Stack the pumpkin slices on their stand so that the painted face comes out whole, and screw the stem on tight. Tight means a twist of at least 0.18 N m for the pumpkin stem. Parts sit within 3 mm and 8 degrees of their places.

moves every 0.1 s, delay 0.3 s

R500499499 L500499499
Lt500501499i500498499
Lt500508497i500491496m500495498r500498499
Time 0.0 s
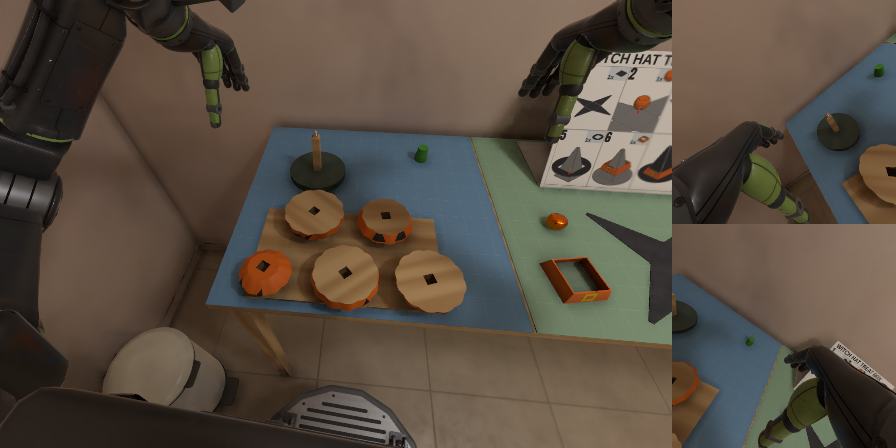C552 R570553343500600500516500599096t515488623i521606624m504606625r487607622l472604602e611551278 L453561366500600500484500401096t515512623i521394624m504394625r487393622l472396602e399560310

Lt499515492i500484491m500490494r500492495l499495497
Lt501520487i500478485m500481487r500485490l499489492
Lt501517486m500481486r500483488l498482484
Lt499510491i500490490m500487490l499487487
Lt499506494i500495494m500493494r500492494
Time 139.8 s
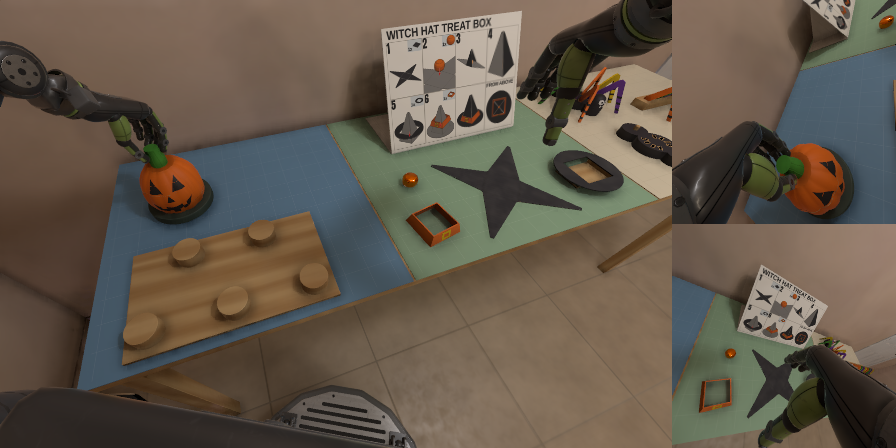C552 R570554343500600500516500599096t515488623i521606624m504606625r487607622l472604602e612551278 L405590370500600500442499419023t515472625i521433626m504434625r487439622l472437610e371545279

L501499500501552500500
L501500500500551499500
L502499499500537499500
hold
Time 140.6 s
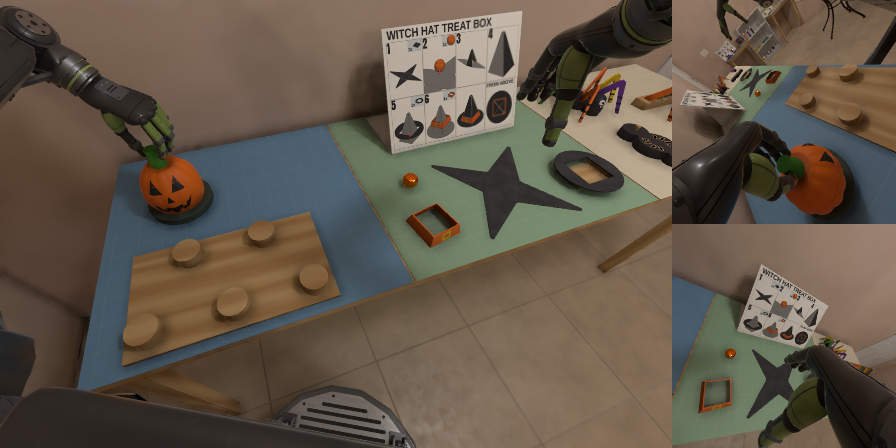C552 R570554343500600500516500599096t515488623i521606624m504606625r487607622l472604602e612551277 L405590370501600500401501510023t514472625i521433626m504435625r487439622l472437610e390546303

L501499499500498500500t500497499i500502499
L501499499500494500500t500501500i500499500m500499500
L500499498500479501500t500502500i500497500m500497500r500497500l500497500e479498479
L500499498500461501500t500504500i500495500m500495500r500495500l500495500e466498461
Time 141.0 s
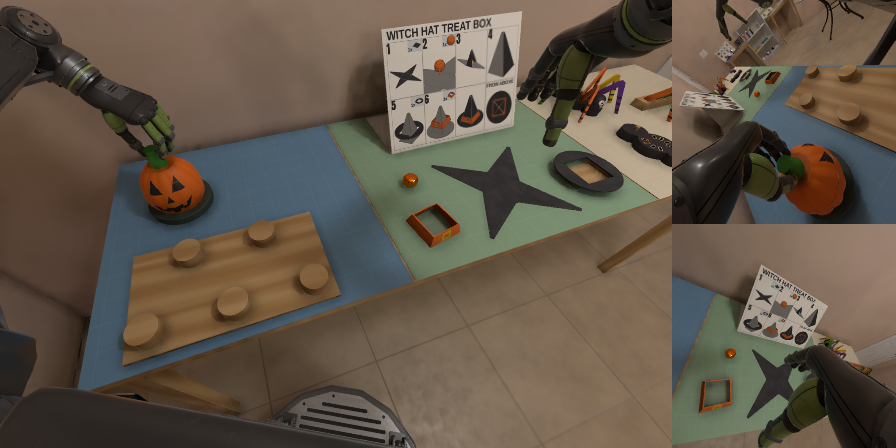C552 R570554343500600500516500599096t515488623i521606624m504606625r487607622l472604602e612551277 L405590370501600500400501509024t514472625i521433626m504435625r487439622l472437610e390546303

L500498497500451500500t501508500i500494500m500494500r500490500l500488500e464500453
L501498497500448499500t501506500i500497500r500491500
L502497498501451499500t501503500
L502499499501454500500
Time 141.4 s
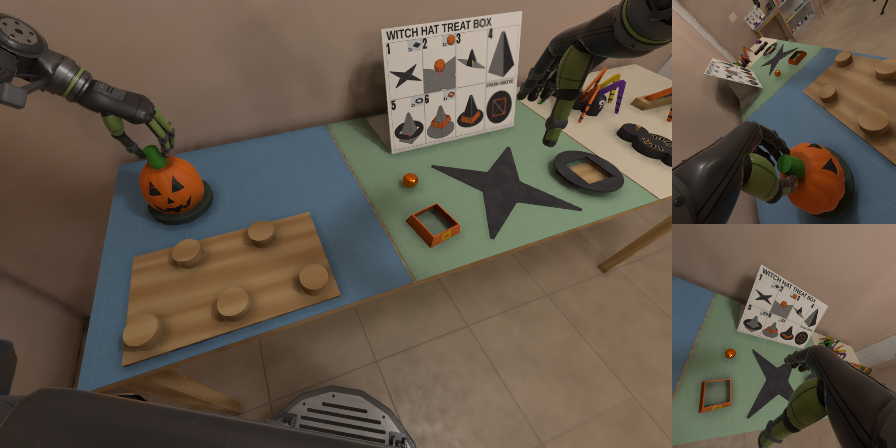C552 R570554343500600500516500599096t515488623i521606624m504606625r487607622l472604602e612551277 L404591370499600499408499461033t514477625i521428626m504430625r487434622l472431610e378546290

L502498499501457500500t500499500i500501500
L502498498501458499500
L501499498500457499500
L501499499500456500500
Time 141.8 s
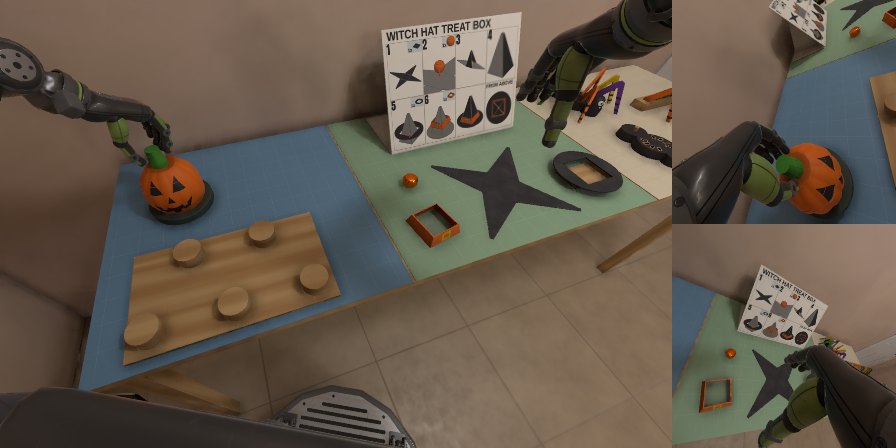C552 R570555343500600500516500599096t515488623i521606624m504606625r487607622l472604602e612551277 L405591370500600499454499411037t515480625i521427626m504428625r487428622l472425610e371547278

L501498499500455501500e507493513
L501498499500453500500e510490520
L501497499500450500500e516490529
L501498499500448500500e522489536
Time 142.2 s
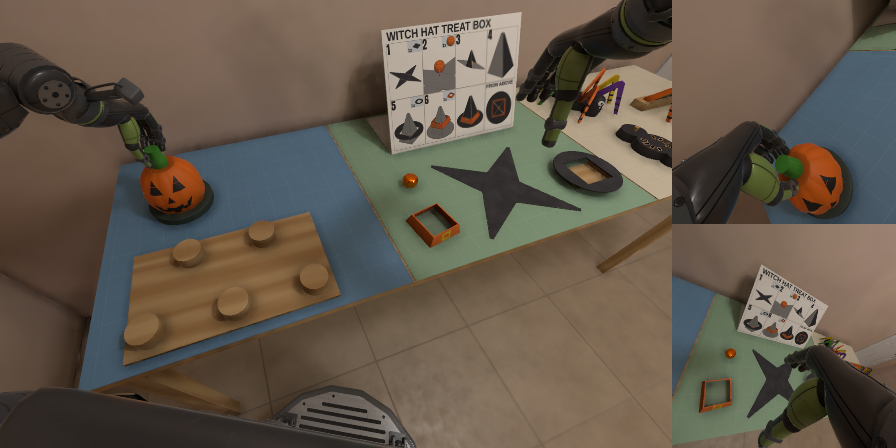C552 R570554343500600500516500599096t515488623i521606624m504606625r487607622l472604602e612550278 L405590370500600500525500403036t515479625i521428626m504428625r487428622l472425610e371545278

L501499498499446501500e527489539
L501498498499446501500e531490540
L501498499499447501500e534494539
L502499499499455500500e531498533
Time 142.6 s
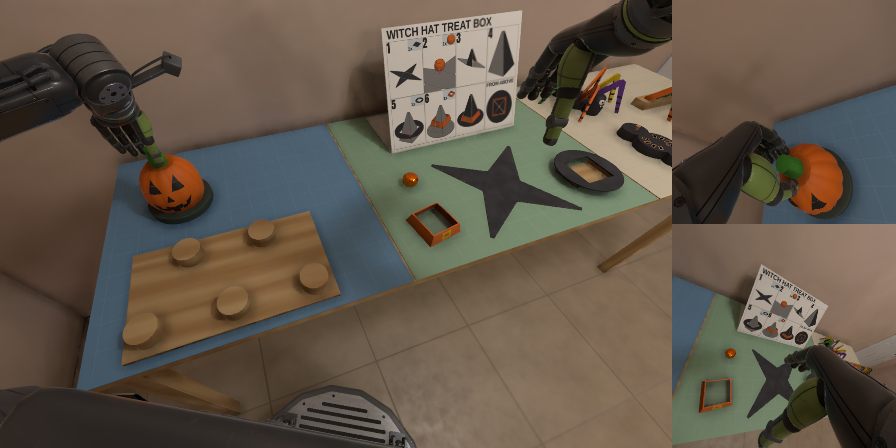C552 R570554343500600500516500599096t515488623i521606624m504606625r487607622l472604602e612551278 L405590369501600501586500449036t515479625i521428626m504428625r487428622l472425610e379540291

L502499498499475500500
L501499498499492500500
hold
hold
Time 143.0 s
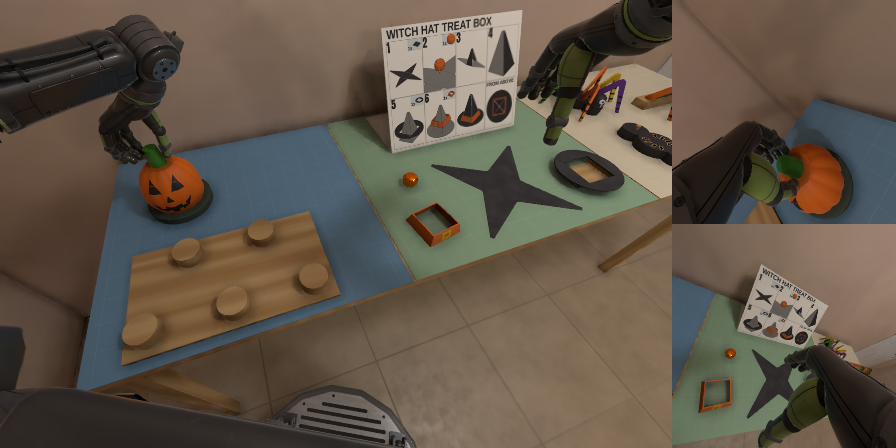C552 R570554343500600500516500599096t515488623i521606624m504606625r487607622l472604602e612551277 L405590369500600501600500497036t515479625i521428626m504428625r487428622l472425610e390539303

L500499499t500489499i500511499m500509500r500510500l500508500
L499499499500501500500t500487499i500513499m500512500r500512500l500511500
L499499498500502500500t500491500i500509500m500508500r500508500l501508499
L500498498500503500500t501493497i499503498m500497499r501500500l501502499
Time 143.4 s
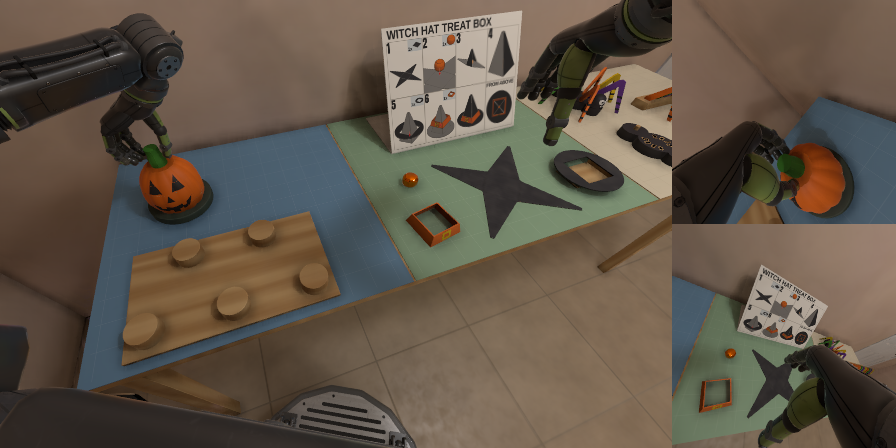C552 R570554343500600500516500599096t515488623i521606624m504606625r487607622l472604602e612551277 L405590369500600500600500498027t515474625i521432626m504432625r487432622l472429610e391539303

L501499499500505500500t502479492i499510496m500498498
L500499499500508500500t503472488i499515494m500502497r500498500
L499498499500516500500t502474490
L498498499500525500500t503473489i499519494m500504499
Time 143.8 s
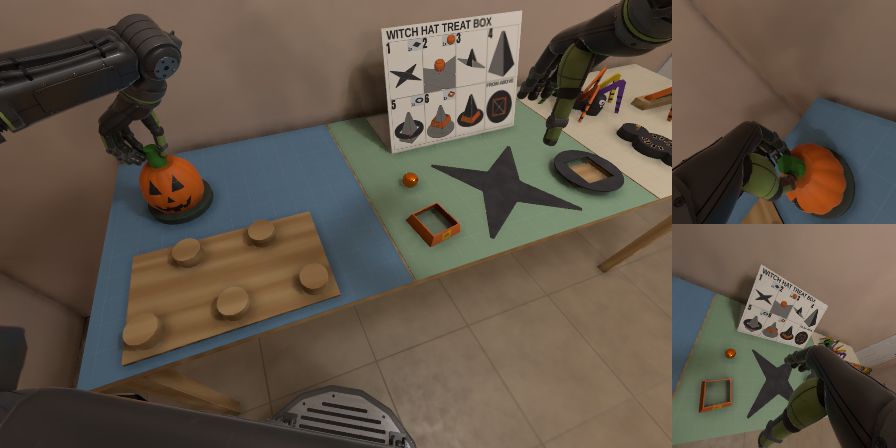C552 R570554343500600500516500599096t515488623i521606624m504606625r487607622l472604602e612551277 L405590369500600500600500493023t516471624i521432625m504434624r488436622l473434609e390539302

L498498499501529500500t503471488i499520493
L498498499501530500500t504468486i499523492m501507498r500504500l500503500
L498498500500530500500m501507498l500504500
L499498500500530500500e484502478
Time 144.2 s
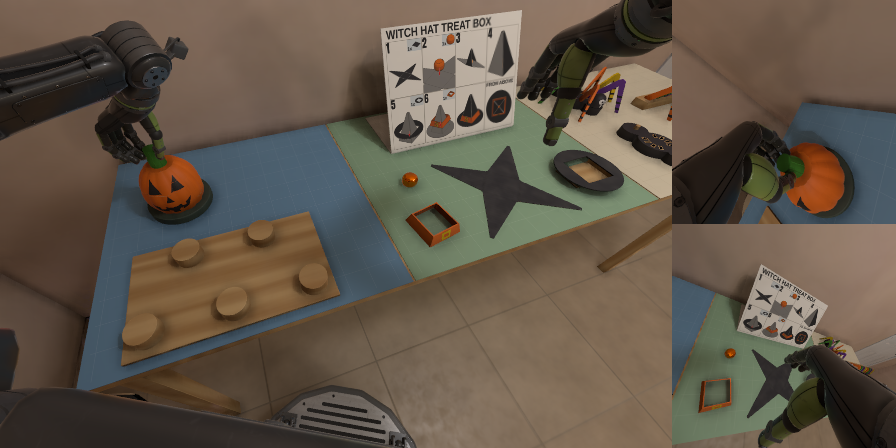C552 R570554343500600500516500599096t515488623i521606624m504606625r487607622l472604602e612551277 L405590369500600500592500462020t515469623i520432625m504436624r487435622l473433609e383540297

L499498500501530500500e485502478
L499498500501531499500
L499498499500531499500
L499498499500530500500
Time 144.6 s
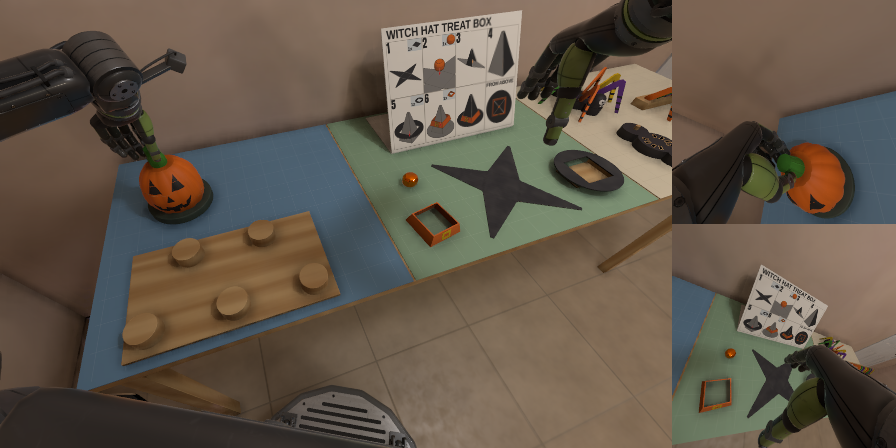C552 R570554343500600500516500599096t515488623i521606624m504606625r487607622l472604602e612551278 L405590369500600500567500426020t515469623i520432625m504436624r487439622l473437609e377541288

L500498500501530500500
L500498500501531499500
L500498500500531499500t503471488i500521493
L500498500500530500500t502475490i500520494m500505498
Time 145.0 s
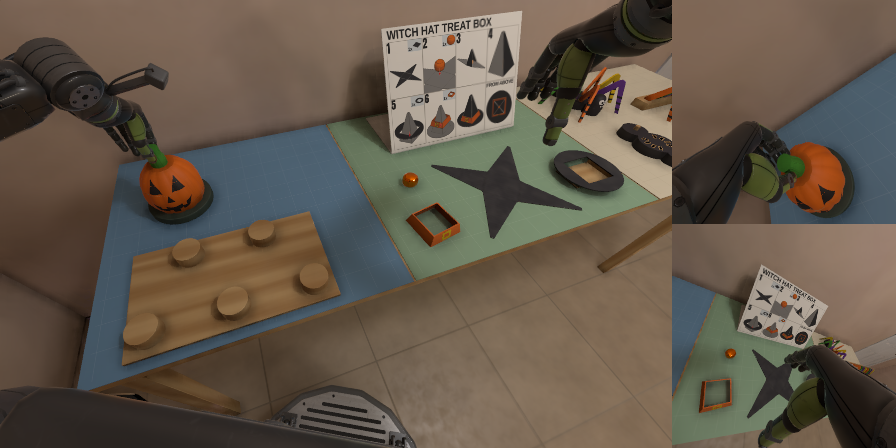C552 R570554343500600500516500599096t515488623i521606624m504606625r487607622l472604602e612551278 L404590369500600500528500404020t515469623i520432625m504436624r487439622l473437609e372544280

L500498499501530500500t501478492i500518495m500504499
L501498498501530500500
L501499498500530500500
L501499499500530500500t501477491i499520494m501505498
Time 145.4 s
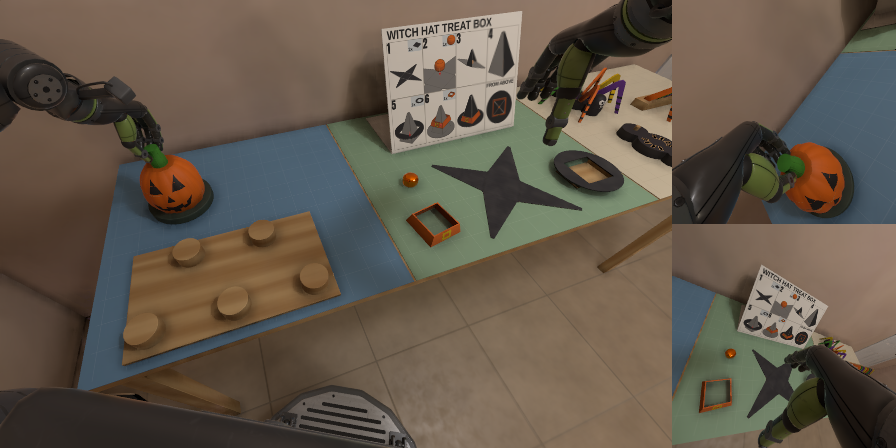C552 R570554343500600500516500599096t515488623i521606624m504606625r487607622l472604602e612551278 L404590370500600500478500403020t516469623i521432626m503436624r487439622l473437609e370546276

L502499499500531500500t502474490i499521493m501506498
L502499498500529500500t502470488i499523492m501507498e507496514
L502499498500523500500t501469487i500524492
L503499498500515501500m501507497
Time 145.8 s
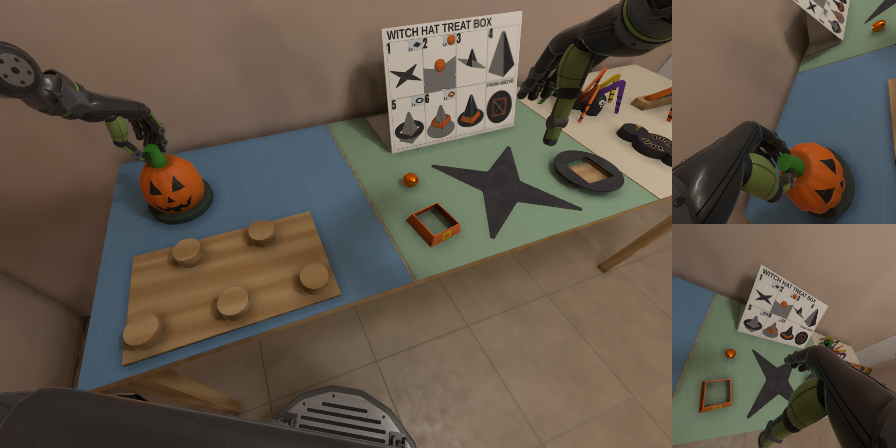C552 R570554343500600500516500599096t515488623i521606624m504606625r487607622l472604602e612551277 L404590370501600500443500418020t517469623i520432626m504436624r487439622l473437609e371547278

L501498498500495500500t499469486i501525491
hold
hold
hold
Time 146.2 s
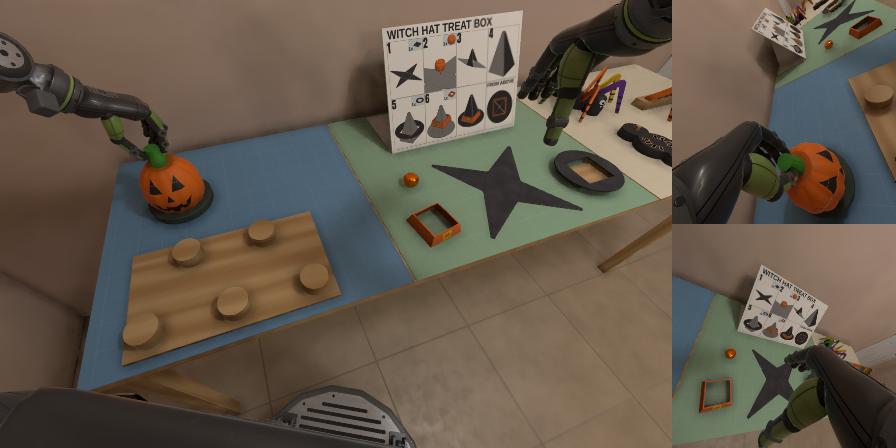C552 R570554343500600500516500599096t515488623i521606624m504606625r487607622l472604602e612551277 L404590370501600501430501429020t517468624i521431626m504436624r487439622l473437609e372546280

hold
L501498498500506501500
L501498498500511501500t500470487
L501498498500514500500
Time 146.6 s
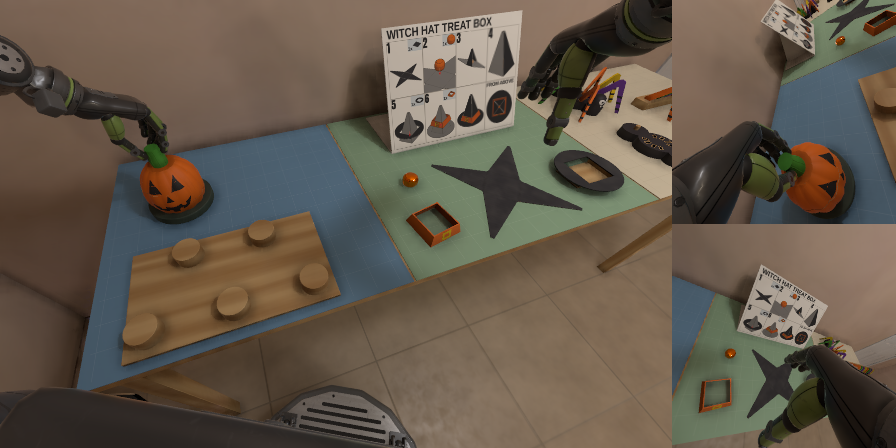C552 R570554343500600500516500599096t515488623i521606624m504606625r487607622l472604602e612551277 L404590370501600501432501427019t517468623i523431626m504436624r487439622l473437609e372546280

L501499498500513500500
L501499498500508501500
L500499498499504501500
hold
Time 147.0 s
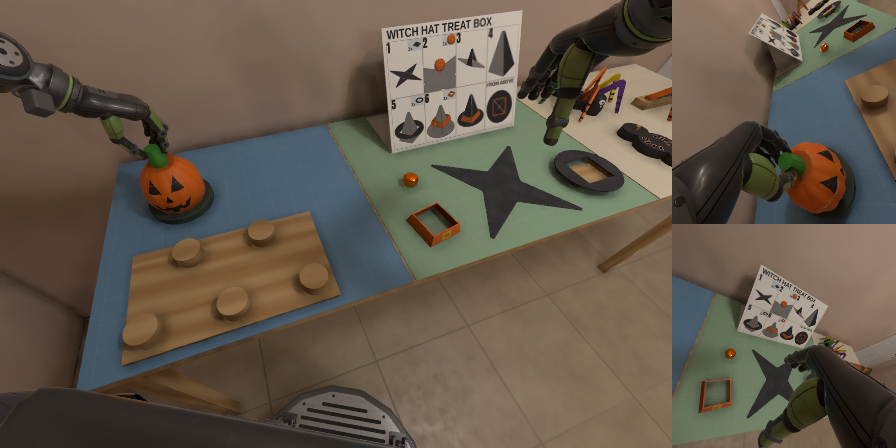C552 R570554343500600500516500599096t515488623i521606624m504606625r487607622l472604602e612551277 L404590370502600501421502439019t517468623i523431626m504437624r487439622l473437609e374546283

hold
L500498497t498478491i497520494m500505498
Lt499492498i499507499m500502500
L500497498t500501500i501499500m500499500r500499500l500499500
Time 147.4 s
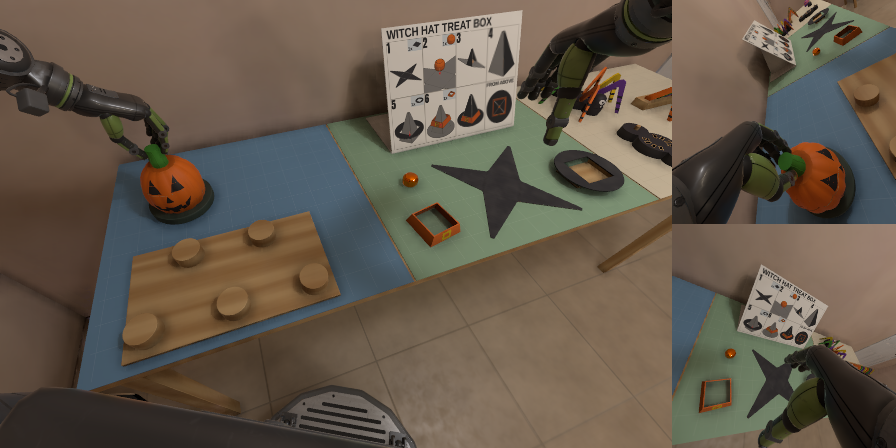C552 R570554343500600500516500599096t515488623i521606624m504606625r487607622l472604602e612551277 L404590370501600500419501441019t517468623i522431626m504437624r487439622l473437609e374546284

L500495498t500503500i501497500m500497500r500496500l500496500
L500491498t500505500i501496500m500495500r500494500l500494500
L500485497500499500500t499520500i499486498m501482500r500484500l499483501
L503477495500497500500t499518501i498486499m501481501l500483501
L506472490500494500500i498494499m500489500r500489500l500487500
L512476482500489501500t499504500m500498500r500492500l501494499
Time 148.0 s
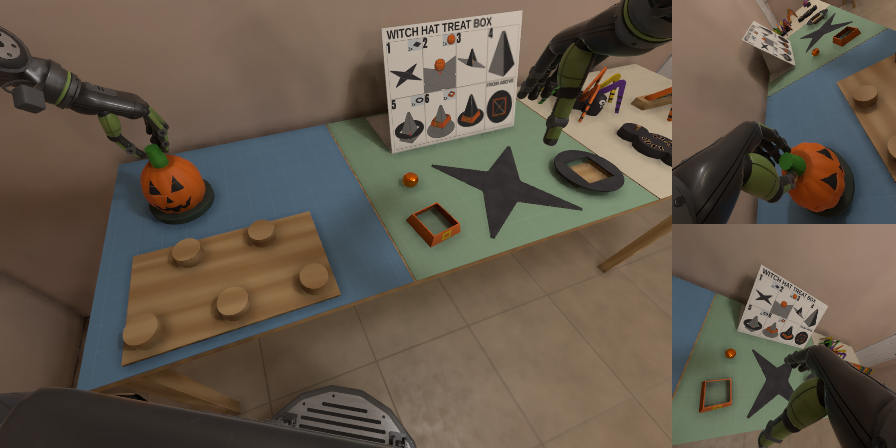C552 R570554343500600500516500599096t515488623i521606624m504606625r487607622l472604602e612551277 L404586370501600500419501441034t517475624i523424626m504429624r487432622l472429609e374545284

L517485474500485501500t499501500m500501500r500495500
L519491471500483500500i500502500
L519493472500483500500
L518493474500485500500
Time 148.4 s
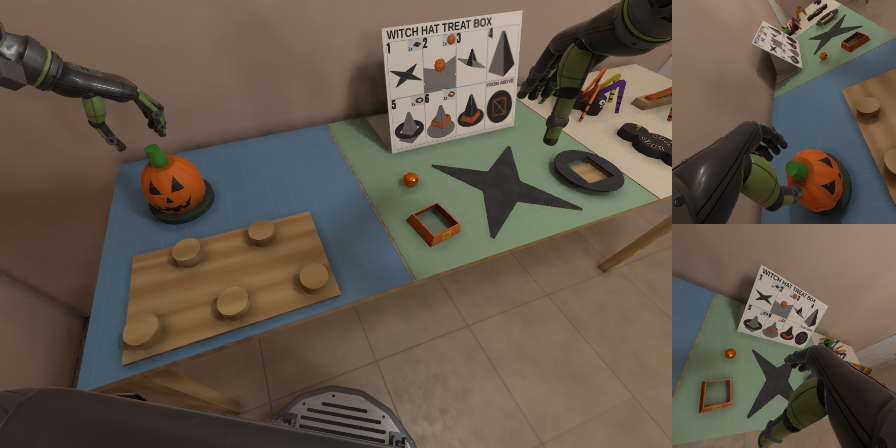C552 R570554343500600500516500599096t515488623i521606624m504606625r487607622l472604602e612551277 L407578364500600500427500432055t516488624i521417625m504418625r487419622l473416609e370544277

L516494477500487500500
L512496484499491500500
L508498490499494500500
L504499495
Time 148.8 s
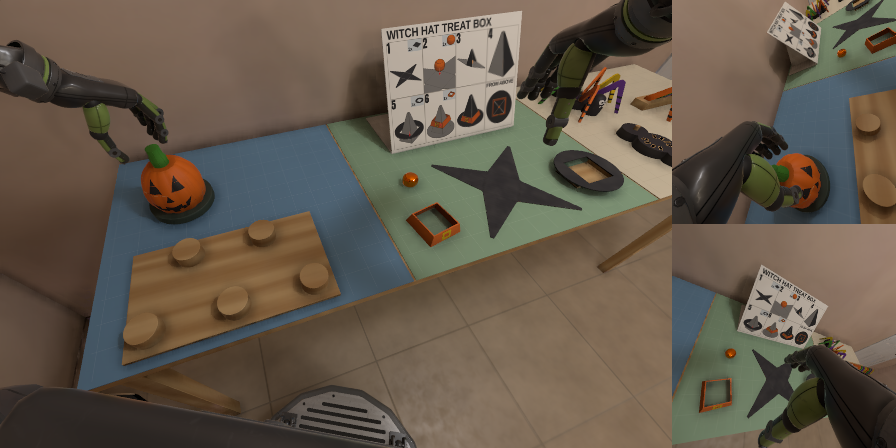C552 R570554343500600500516500599096t515488623i521606624m504606625r487607622l472604602e612551278 L415575352500600501447501415055t515488624i521418625m504418625r487418622l473416609e367547268

hold
hold
hold
hold
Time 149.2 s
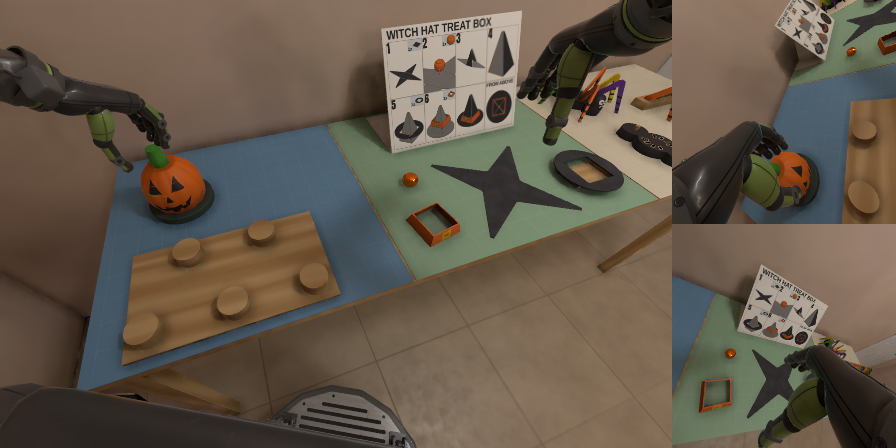C552 R570554343500600500516500599096t515488623i521606624m504606625r487607622l472604602e612551278 L417575350500600500452500412055t515488624i521418625m504418625r487418622l473416609e367547267

hold
hold
hold
hold
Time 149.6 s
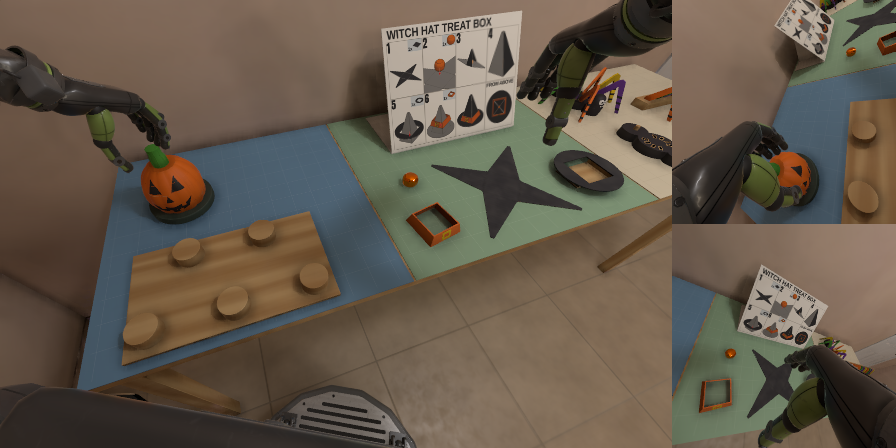C552 R570554343500600500516500599096t515488623i521606624m504606625r487607622l472604602e612551278 L417575349500600500452500413055t515488624i521418625m504418625r487418622l473416609e367547267

hold
hold
hold
hold
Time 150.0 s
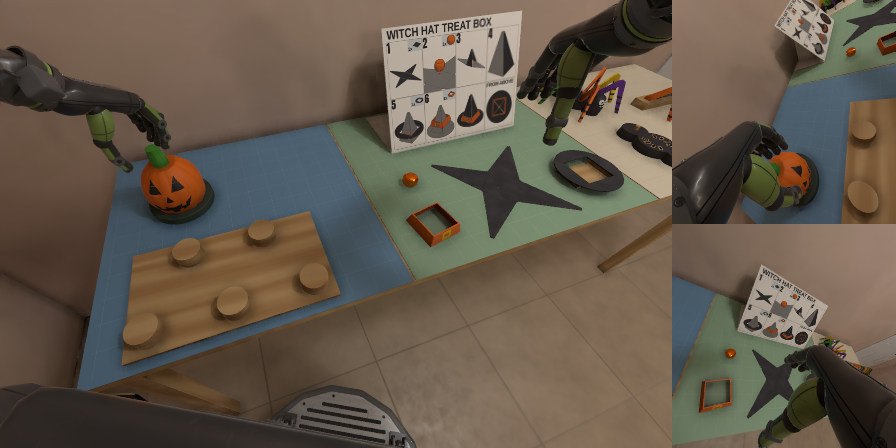C552 R570554343500600500516500599096t515488623i521606624m504606625r487607622l472604602e612551278 L417575349500600500452500413055t515488624i521418625m504418625r487418622l473416609e367547267

done
